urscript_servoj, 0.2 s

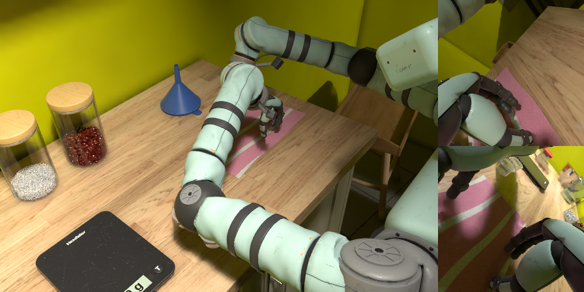R joints 90 41 -48 63 136 -101 -22, 621 -88 35, 0 0 -100, -4 100 0, 35, tips 12 16 104, 18 64 105, 4 63 105. L joints 91 26 -50 84 113 -87 9, 513 -96 36, 0 0 -100, -4 100 0, 36, tips 12 -15 105, 18 -64 105, 3 -63 105. Torso joints 158. Camera 43 587 666, 53 -56 -64, -75 -66 -4
servoj([1.5726, 0.7148, -0.8357, 1.0911, 2.3665, -1.7570, -0.3850]) # right
rq_move(143) # right
set_thumb([0.012, 0.016, 0.104]) # right
set_index([0.018, 0.064, 0.105]) # right
set_middle([0.004, 0.063, 0.105]) # right
servoj([1.5955, 0.4620, -0.8812, 1.4691, 1.9731, -1.5213, 0.1638]) # left
rq_move(142) # left
set_thumb([0.012, -0.015, 0.105]) # left
set_index([0.018, -0.064, 0.105]) # left
set_middle([0.003, -0.063, 0.105]) # left
set_torso([0.158])

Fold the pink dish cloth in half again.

servoj([1.5352, 0.7069, -0.8326, 1.1032, 2.3303, -1.7249, -0.4106]) # right
rq_move(142) # right
set_thumb([0.012, 0.015, 0.104]) # right
servoj([1.5575, 0.4560, -0.8916, 1.4800, 1.9325, -1.4956, 0.1446]) # left
rq_move(140) # left
